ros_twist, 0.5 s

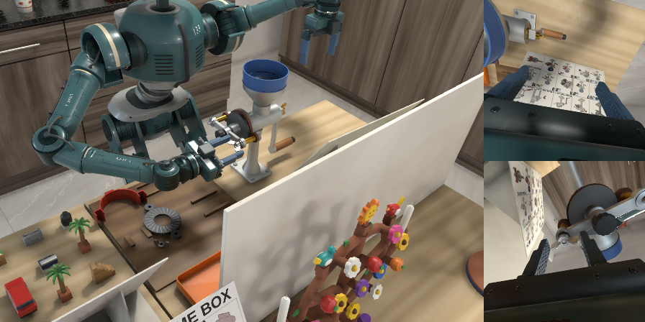R 472 -66 974, 0 100 0, -97 0 25, 51. L 440 265 1150, 0 0 -100, 0 100 0, 110. Base. Camera 1192 -697 1682, -58 54 -62, 64 77 7

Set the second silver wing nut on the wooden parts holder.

right_twist: {linear: {x: 0.000, y: 0.001, z: -0.001}, angular: {x: 0.00, y: 0.00, z: 0.00}}
right_gripper: {position: 0.037}
left_twist: {linear: {x: 0.000, y: 0.000, z: 0.000}, angular: {x: 0.00, y: 0.00, z: 0.00}}
left_gripper: {position: 0.110}
cmd_vel: {linear: {x: 0.000, y: 0.000}, angular: {z: 0.000}}
